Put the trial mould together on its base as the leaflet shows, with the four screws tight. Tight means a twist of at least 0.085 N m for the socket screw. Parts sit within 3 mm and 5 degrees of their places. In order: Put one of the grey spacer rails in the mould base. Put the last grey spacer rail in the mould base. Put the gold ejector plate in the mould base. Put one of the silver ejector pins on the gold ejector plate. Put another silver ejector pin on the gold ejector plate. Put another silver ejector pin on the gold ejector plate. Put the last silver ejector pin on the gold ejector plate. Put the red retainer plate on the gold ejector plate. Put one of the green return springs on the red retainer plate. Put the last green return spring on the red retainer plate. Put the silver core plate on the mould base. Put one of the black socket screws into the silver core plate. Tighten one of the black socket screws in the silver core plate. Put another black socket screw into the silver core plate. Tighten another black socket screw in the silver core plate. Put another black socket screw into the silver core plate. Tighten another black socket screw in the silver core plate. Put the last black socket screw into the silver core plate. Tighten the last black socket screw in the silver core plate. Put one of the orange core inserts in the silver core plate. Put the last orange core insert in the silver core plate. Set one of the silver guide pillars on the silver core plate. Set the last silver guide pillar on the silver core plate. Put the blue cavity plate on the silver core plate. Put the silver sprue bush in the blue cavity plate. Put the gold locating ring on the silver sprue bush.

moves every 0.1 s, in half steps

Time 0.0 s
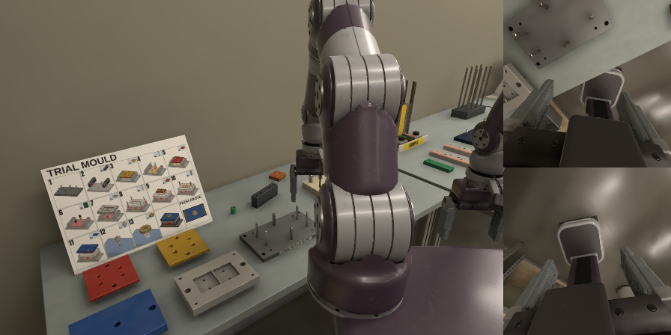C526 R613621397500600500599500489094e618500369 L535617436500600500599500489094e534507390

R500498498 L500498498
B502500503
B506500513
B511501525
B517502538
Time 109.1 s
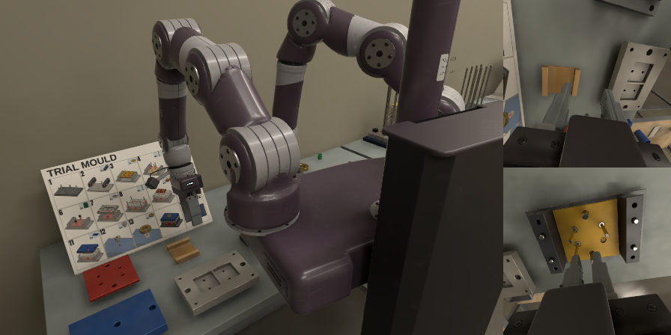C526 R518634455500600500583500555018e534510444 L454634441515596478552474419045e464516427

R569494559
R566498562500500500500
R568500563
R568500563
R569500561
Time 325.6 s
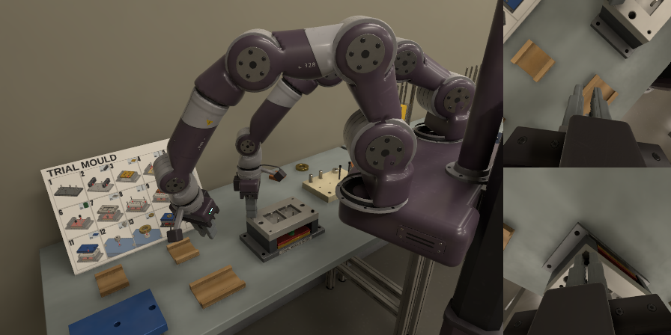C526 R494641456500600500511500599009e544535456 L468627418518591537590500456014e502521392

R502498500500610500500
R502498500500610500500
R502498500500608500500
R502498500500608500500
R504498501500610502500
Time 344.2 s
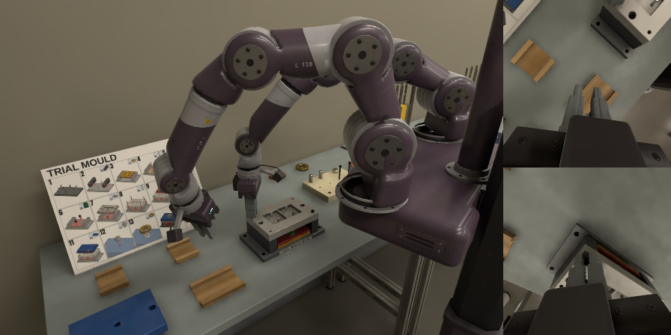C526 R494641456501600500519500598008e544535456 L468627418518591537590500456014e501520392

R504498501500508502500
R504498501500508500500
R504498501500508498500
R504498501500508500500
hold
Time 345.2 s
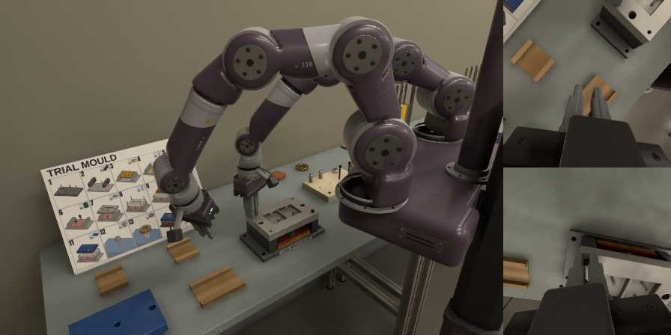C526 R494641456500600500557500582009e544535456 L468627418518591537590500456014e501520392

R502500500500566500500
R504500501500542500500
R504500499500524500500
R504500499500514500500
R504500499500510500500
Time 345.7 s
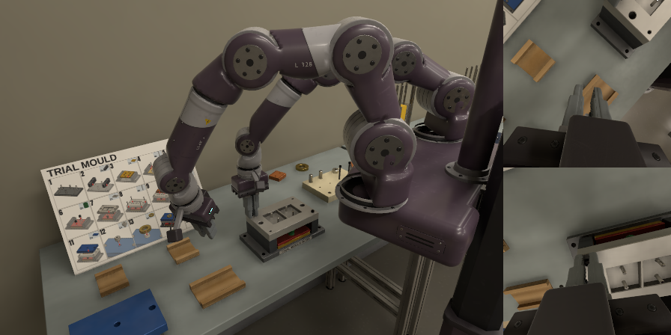C526 R494641456500600500588500548009e544535456 L468627418518591537590500456014e501520392

R502500498500508500500
R502500498500508500500
R502500498500506500500
R502500498500504500500
hold
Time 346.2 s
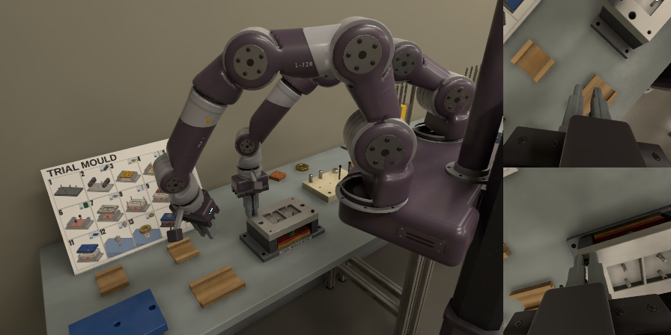C526 R494641456500600500591500542009e544535455 L468627418518591537590500456014e501520392

hold
R502500500500536500500
R502500500500574500500
R502500500500592500500
R502500500500588502500
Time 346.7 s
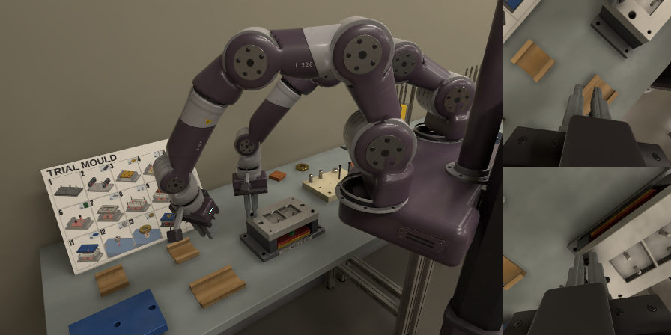C526 R494641456501600500600499501009e544535455 L468627418518591537590500456014e501520392

R502498500500566502500
R504498501500542500500
R504498501500524500500
R504500501500516500500
R504500501500512500500
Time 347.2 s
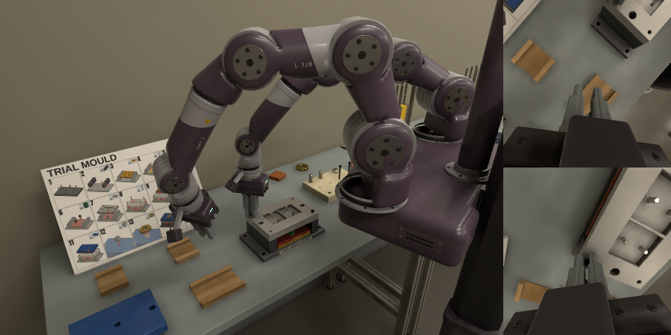C526 R494641456500600500593500464009e544535456 L468627418518591537590500456014e501520392

R502500500500508500500
R502500500500508500500
R502500500500508500500
hold
hold
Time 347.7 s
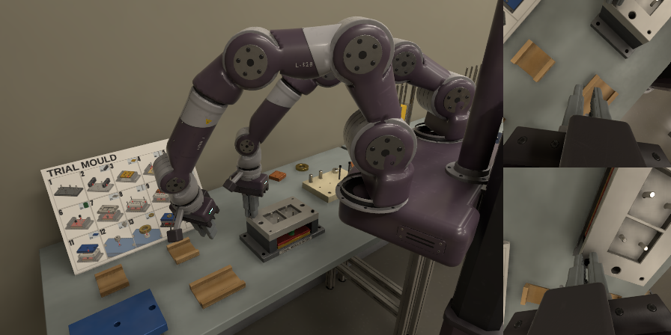C526 R494641456500600500591500458009e544535456 L468627418518591537590500456014e501520392

R502500500500538500500
R502498500500574500500
R502500500500590500500
R502500500500588500500
R502500500500566500500
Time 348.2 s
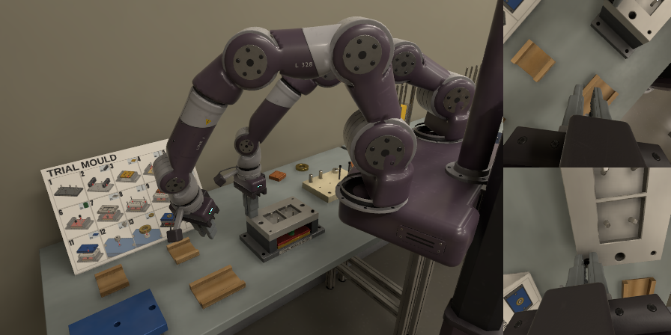C526 R494641456500600499553499415009e544535456 L468627418518591537590500456014e501520392

R502500500500542500500
R504498501502524500500
R504498501502516500500
R504500501500510500500
R504500501500510500500
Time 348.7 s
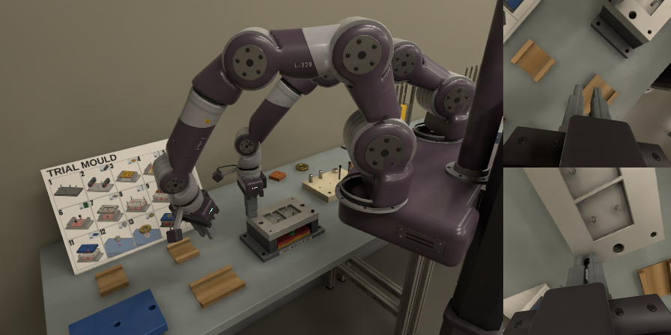C526 R494641456500600500531500405009e544535456 L468627418518591537590500456014e501520392

R504500499500510502500
R504500499500508500500
hold
hold
R504500499500502500508
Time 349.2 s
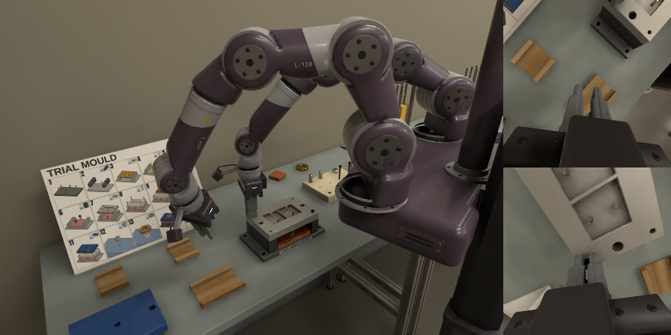C526 R494641456500600500526500403009e544535456 L468627418518591537590500456014e501520392

hold
hold
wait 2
R504494499
R504490499
hold
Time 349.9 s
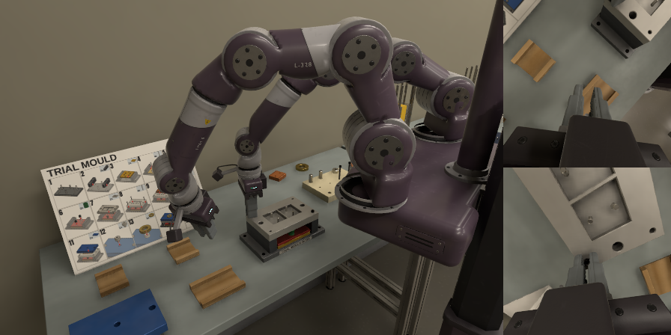C526 R494641456500600500525500403010e544535455 L468627418518591537590500456014e501520392

R504490499
hold
hold
R502492498500498500514
R502492498500498500505
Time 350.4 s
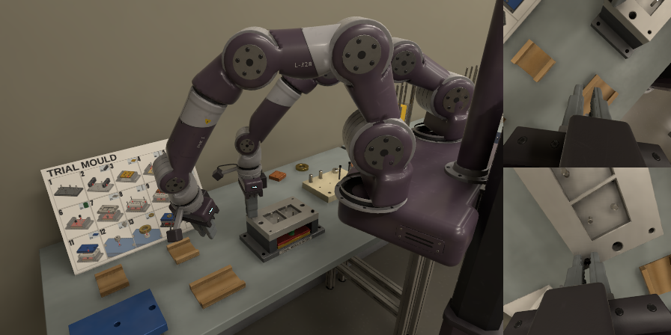C526 R494640456500600500526500403024e544534455 L468627418518591537590500456014e501520392

hold
hold
hold
hold
R504498501
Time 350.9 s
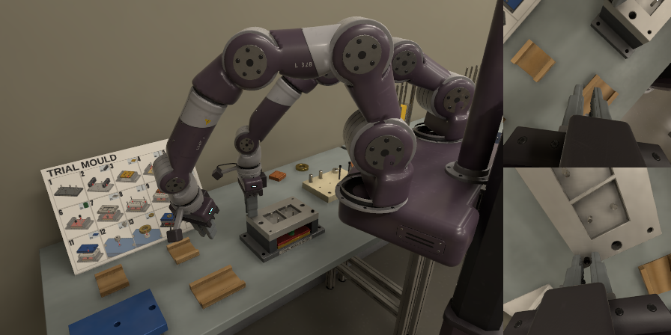C526 R494640456500600500526500403015e544534455 L468627418518591537590500456014e501520392

R504498501
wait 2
R502496500
R502492500500498502500
R502486500500492502500
R504482503500488500504
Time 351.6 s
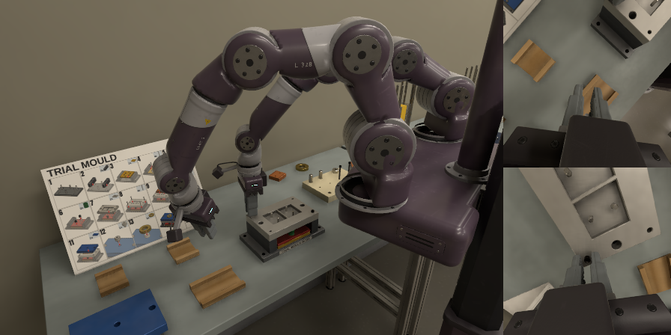C526 R494638456500600500528500404015e545533456 L468627418518591537590500456014e501520392

R509480506500486500500
R514480511500484500500
R523480518500478500500
R530480524500474500500
R538486529500470500500
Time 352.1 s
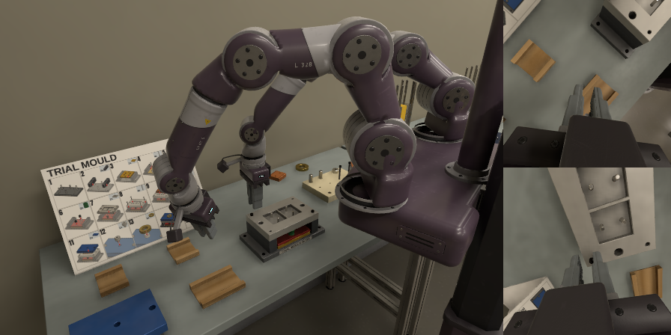C526 R498634459499600500545500411019e548527458 L468627418518591537590500456014e501520392

R541492534500468498500
R544496536500466498500
R544498538500464500500
R544500538500464500500
R544500538500462500500
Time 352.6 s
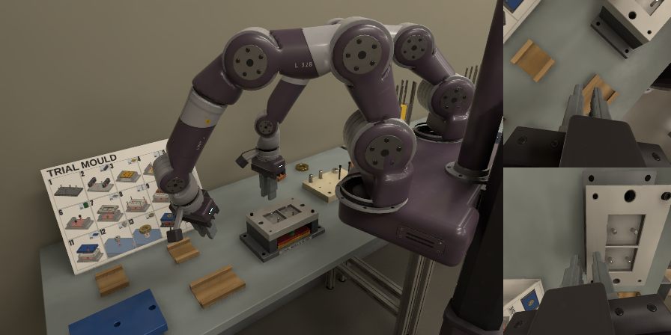C526 R508633469499600500570500429019e552521463 L468627418518591537590500456014e501520392

R546500539500462498500
R546498539500464498500
R546498537500464500500
R544498538500464500500
R544498538500464500500
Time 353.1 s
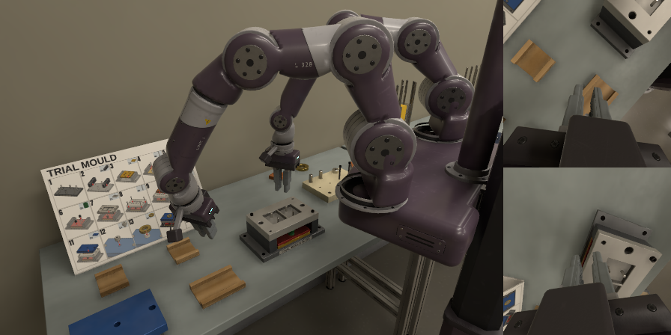C526 R519633479500600499590500457019e557517470 L468627418518591537590500456014e501520392

R544498538502464498500
R544498538502464500500
R546500541500464500500
R545498542500464500500
R546498541500464498500
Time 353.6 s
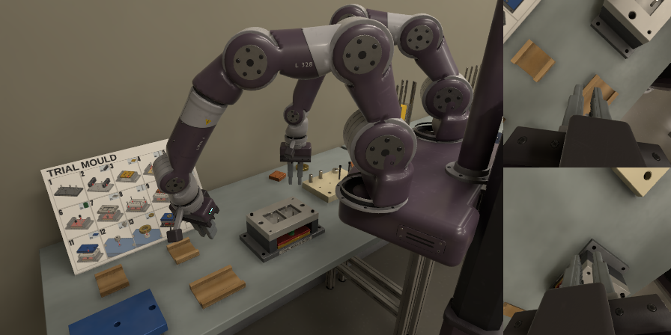C526 R531633489499600499599501489019e562514477 L468627418518591537590500456014e501520392

R546498539500464498500
R546500539500464498500
R546498541502462500500
R546498539502462500500
R546498537500464500500
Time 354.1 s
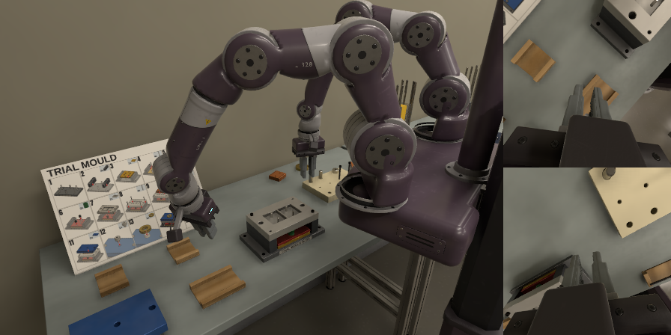C526 R542633500500600500597500523019e568513485 L468627418518591537590500456014e501520392

R544498536500464500500
R544498536502464498500
R544498536502464498500
R546498539500464500500
R546498541500464500500
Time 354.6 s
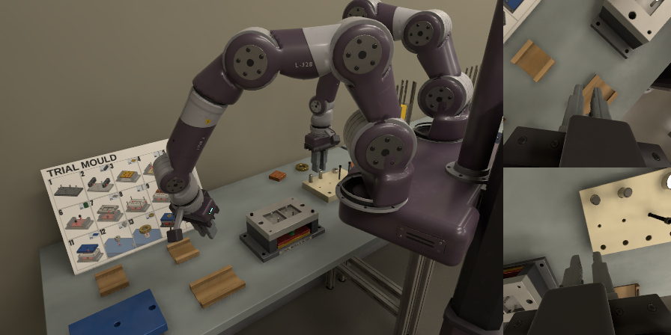C526 R554633510500600499585501553019e575511492 L468627418518591537590500456014e501520392

R546498539500464500500
R546500537502464498500
R546500539502462498500
R544498538500464498500
R544498538500464500500
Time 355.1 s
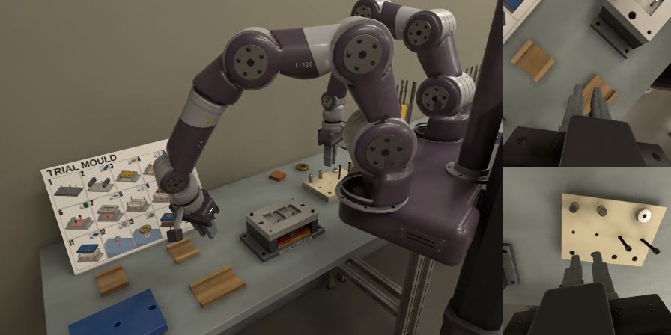C526 R565633520500600499562501578019e583511499 L468627418518591537590500456014e501520392

R542500536500466500500
R537506533502470500500
R534510528502472498500
R527514521502476498500
R522512516500480500500
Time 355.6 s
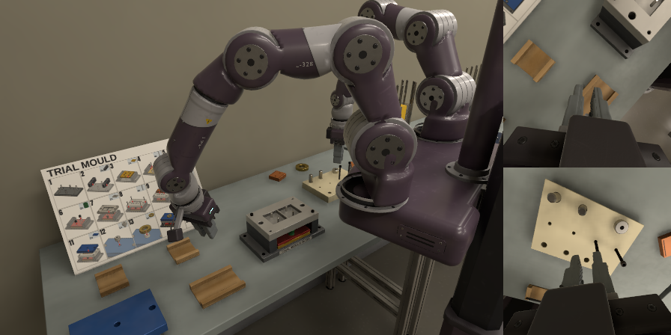C526 R574635528500600500538500592019e588513505 L468627418518591537590500456014e501520392

R518510515500484500500
R516506513500488500500
R511504508500492498500
R508502503
R504500501502498500500
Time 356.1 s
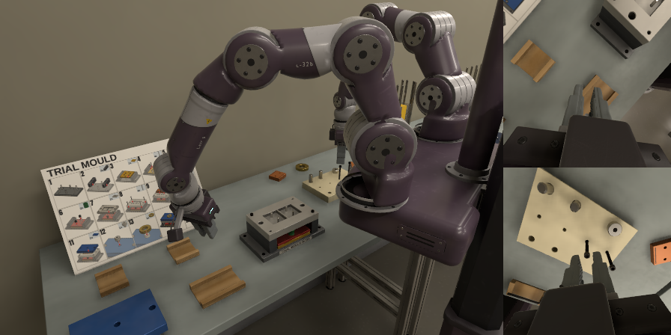C526 R577637531501600499529501596019e590515507 L468627418518591537590500456014e501520392

hold
hold
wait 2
R500500498
hold
hold
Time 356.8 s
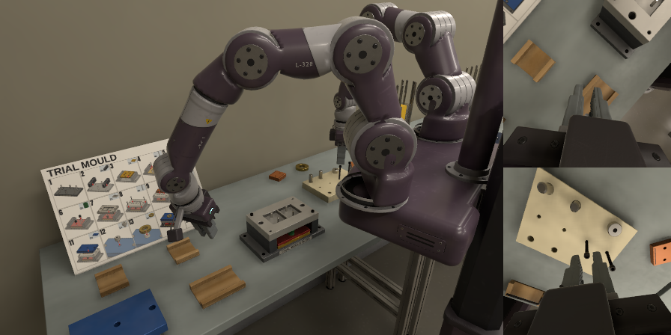C526 R577637531500600500529500596019e590515507 L468627418518591537590500456014e501520392

hold
R502508498
R500516498
R500520500
R500520500
hold
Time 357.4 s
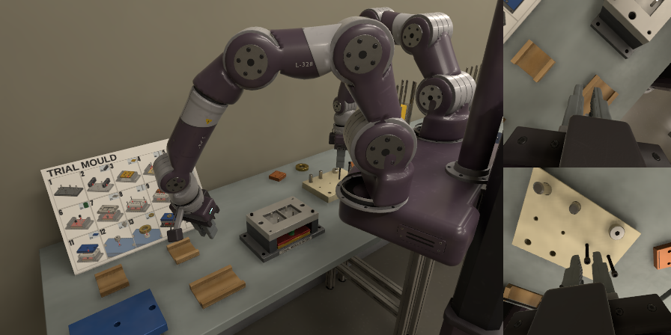C526 R577641531500600500529500596019e589519509 L468627418518591537590500456014e501520392

hold
hold
hold
R502500500500500500490
hold
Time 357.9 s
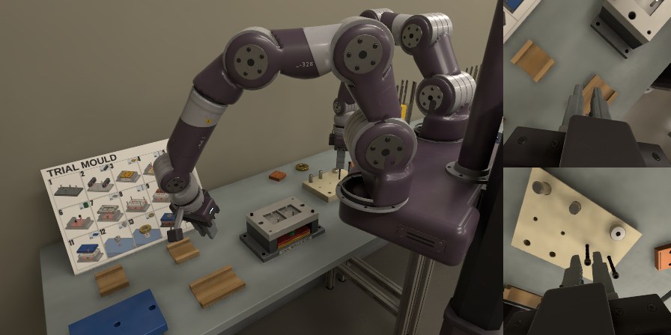C526 R577642531500600500529500596010e589519509 L468627418518591537590500456014e501520392

hold
R500498498500500500497
hold
hold
hold
R502494498
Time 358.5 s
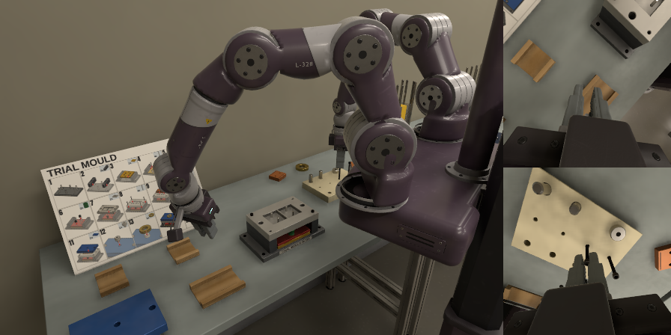C526 R577642531500600500529500596009e589519509 L468627418518591537590500456014e501520392

R504486499
R504472499
R502458498
R498446498
R495436491
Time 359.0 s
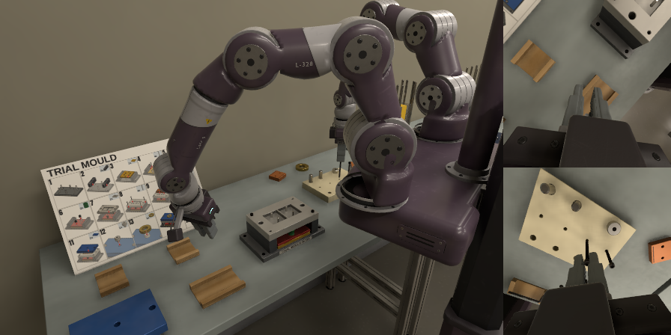C526 R577633531500600500529500596009e591512505 L468627418518591537590500456014e501520392

R487430480
R476430465
R463446447
R455466435
R448484428
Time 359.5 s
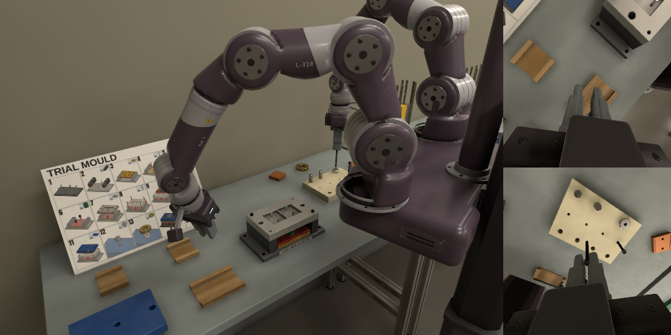C526 R569619520500600501529499596009e590501492 L468627418518591537590500456014e501520392

R444494423
R444500423
R446502424
R444502423
R443500421
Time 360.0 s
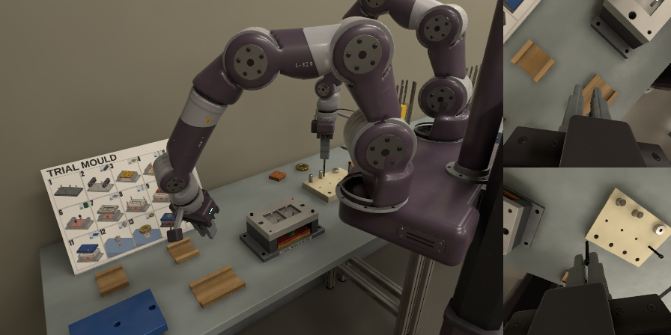C526 R554618501501600501529499596009e581499481 L468627418518591537590500456014e501520392

R443500421
R445500421
R447500422
R445500421
R445498421
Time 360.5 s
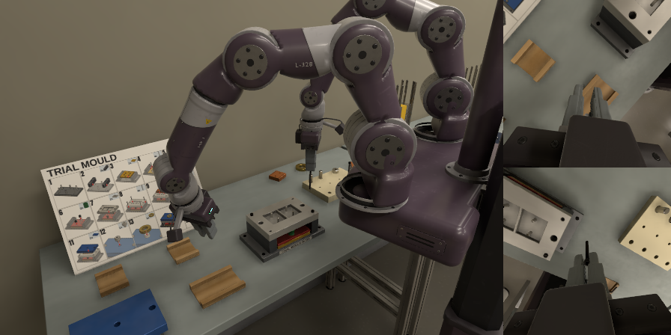C526 R539618480501600501529499596009e573501469 L468627418518591537590500456014e501520392

R443498419
R444500423
R444500425
R446498426
R444496425
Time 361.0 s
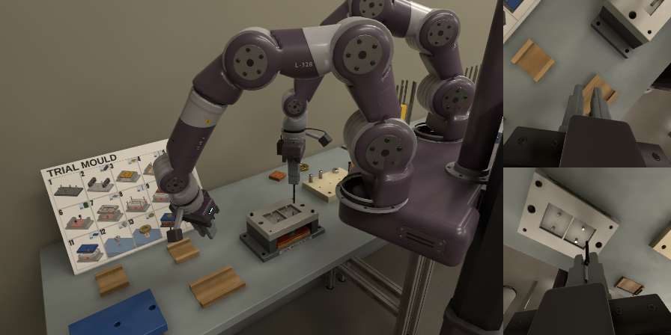C526 R524618461501600501529499596009e565504458 L468627418518591537590500456014e501520392

R446498424
R446498426
R451502431
R458508440
R468516454
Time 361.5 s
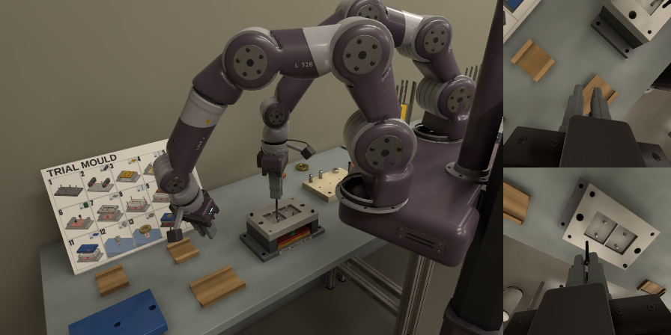C526 R512618444501600501529499596009e558511448 L468627418518591537590500456014e501520392

R478520466
R486516475
R493508483
R499502492
hold
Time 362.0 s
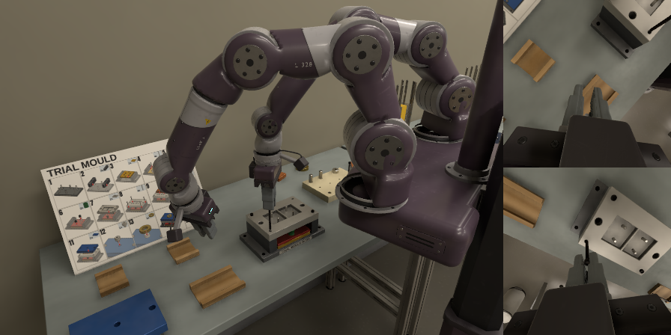C526 R506622436501600500529500596009e555515444 L468627418518591537590500456014e501520392

hold
hold
hold
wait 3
R504502501
R502504500
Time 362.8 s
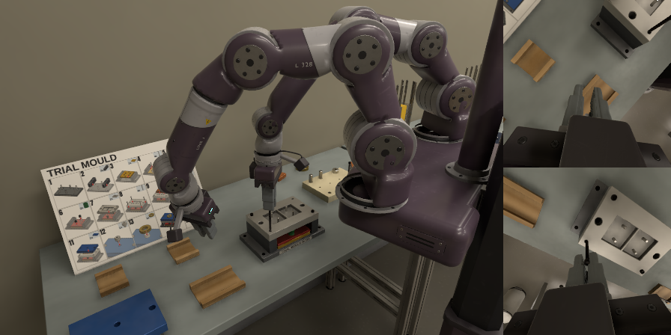C526 R507622436500600500529500596009e555515445 L468627418518591537590500456014e501520392

R502506498
R502504498
R502504498
R502506498
R504508499
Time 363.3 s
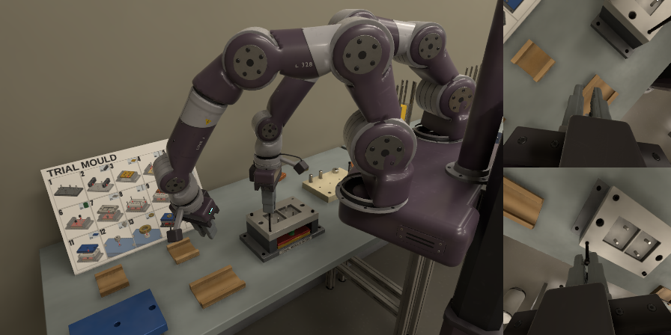C526 R506624436500600500529500596009e554517444 L468627418518591537590500456014e501520392

R504510501
R504506501
hold
hold
R502508500
R504518501500498502500
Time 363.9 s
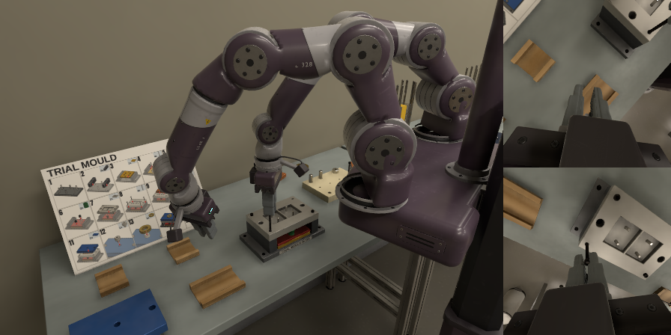C526 R507626436500600500529500596009e554518444 L468627418518591537590500456014e501520392

R504522501
R504520501
R502522498
R502526498
R502532498
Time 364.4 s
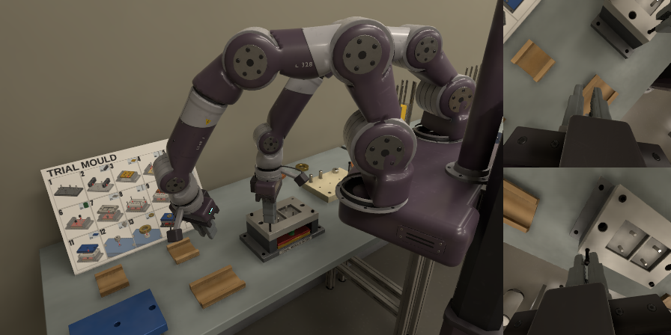C526 R507633436500600500528500596009e551522444 L468627418518591537590500456014e501520392

R502532500
R502526500
R504518501
R504512501
R504508501
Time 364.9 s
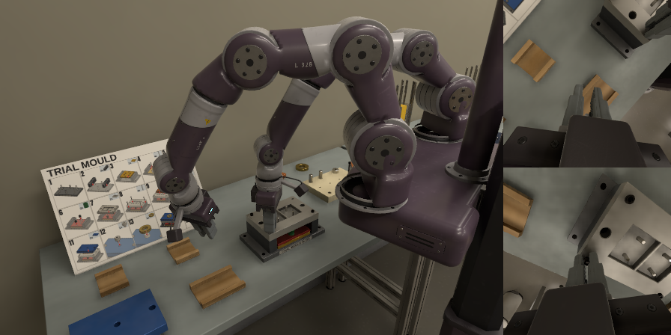C526 R506639436500600500528500596009e549527443 L468627418518591537590500456014e501520392

hold
hold
hold
R504504499500542500500
R504504499500584500500
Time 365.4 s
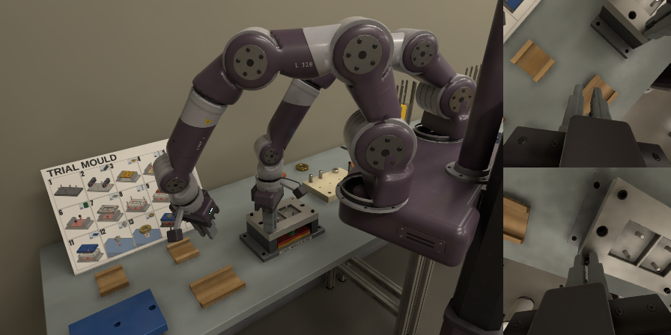C526 R506639436499600500546500589009e549527443 L468627418518591537590500456014e501520392

R502504498500602500500
R502504498498604500500
R502504498498604500500
R502504498498604500500
R502504498500604500500
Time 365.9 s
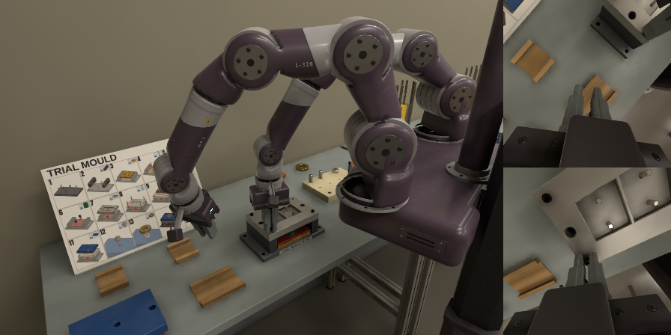C526 R506639436500600500599500516009e549528443 L468627418518591537590500456014e501520392

R502504498500604500500
R502504498500604502500
R502504498500606502500
R503504496498604500500
R505504497498598500500
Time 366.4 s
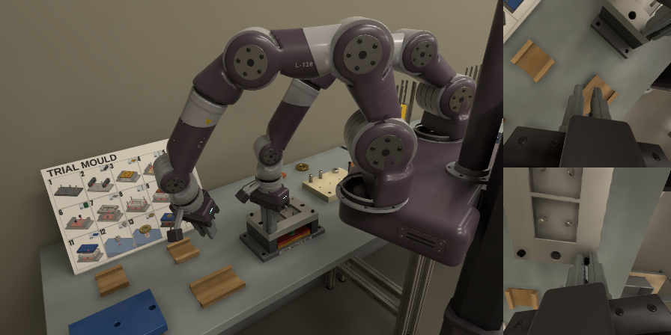C526 R506639436500600500571500430009e549528443 L468627418518591537590500456014e501520392

R504504499500574500500
R504504499500544500500
R504502499500524500500
R502502498500514502500
R502502498500510502500
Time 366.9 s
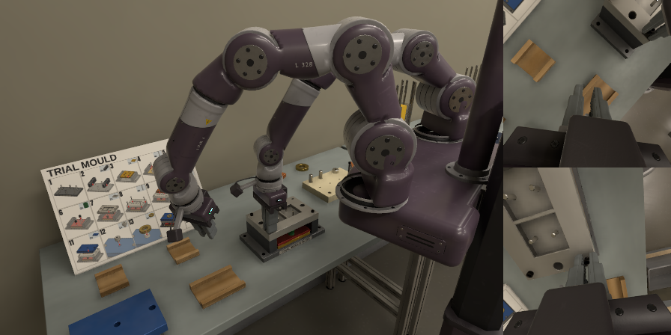C526 R506639436500600500546500411009e549527443 L468627418518591537590500456014e501520392

R502502498500506500500
hold
hold
R502500498498500500506
R502498498498494500500
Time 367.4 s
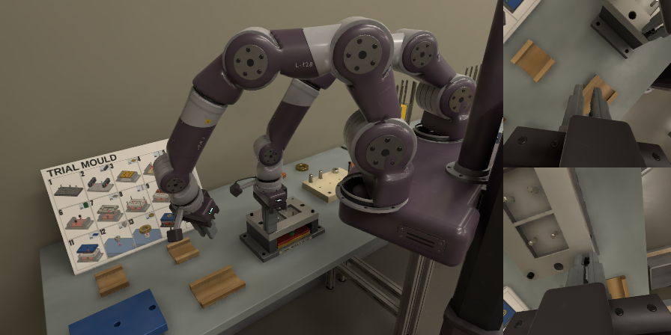C526 R506640436500600500544500410009e549528443 L468627418518591537590500456014e501520392

R502498498500456500500
R502498498500414502500
R502498498500392502500
R504498499500388500500
R504498501500386500500
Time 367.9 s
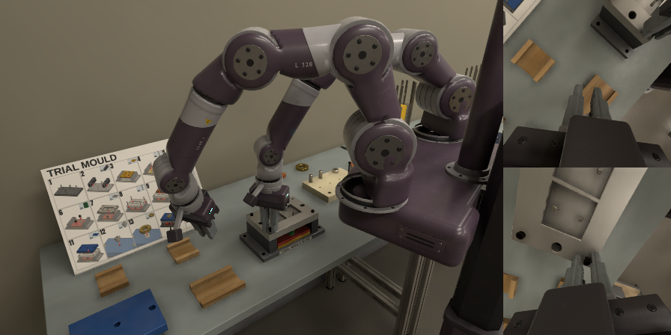C526 R507639436500600500592500462015e549527443 L468627418518591537590500456014e501520392

R502498500500390500500
R502498500500388500500
R502500500500388500500
R504500501500388500500
R504500501500390500500
